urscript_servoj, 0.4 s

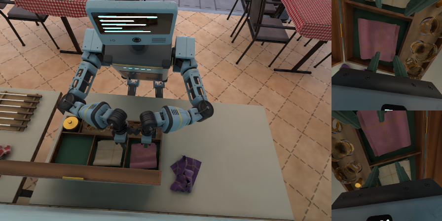R joints 102 17 -65 96 65 -103 -20, 539 -41 110, 19 7 -98, 98 0 19, 46. L joints 105 23 -68 99 72 -101 -20, 529 71 110, 13 -7 -99, -99 0 -13, 38. Torso joints 371. Base. Camera 851 137 1022, -50 3 -86, -5 100 6
servoj([1.7825, 0.3011, -1.1431, 1.6813, 1.1361, -1.7914, -0.3536]) # right
rq_move(148) # right
servoj([1.8255, 0.4005, -1.1922, 1.7274, 1.2577, -1.7644, -0.3493]) # left
rq_move(168) # left
set_torso([0.371])
set_base([0.000, 0.000, 0.0000])

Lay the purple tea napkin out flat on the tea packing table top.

servoj([1.7834, 0.2985, -1.1440, 1.6799, 1.1356, -1.7922, -0.3524]) # right
servoj([1.8246, 0.4035, -1.1913, 1.7296, 1.2582, -1.7636, -0.3498]) # left
set_base([0.000, 0.068, 0.0017])
